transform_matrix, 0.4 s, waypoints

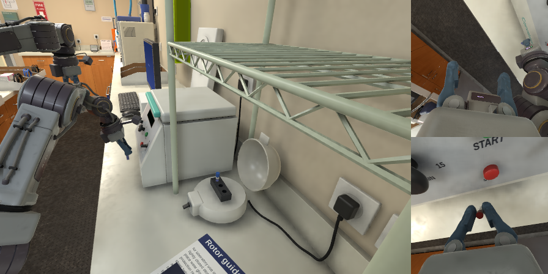R 441 -15 92, 28 -20 -94, -57 -82 0, 10. L 392 164 273, 0 0 -100, 0 -100 0, 72. Base. Camera 58 -596 484, 74 49 -46, 56 -83 4
right matrix: 0.772 -0.570 0.282 0.441 -0.535 -0.821 -0.197 -0.015 0.344 0.001 -0.939 0.092; gripper: 0.010
left matrix: 1.000 0.000 0.000 0.392 0.000 -1.000 -0.001 0.164 0.000 0.001 -1.000 0.273; gripper: 0.072
base: 0.000 0.000 0.000

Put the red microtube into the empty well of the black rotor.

right matrix: 0.762 -0.586 0.277 0.359 -0.551 -0.811 -0.199 -0.147 0.341 -0.001 -0.940 0.128; gripper: 0.007
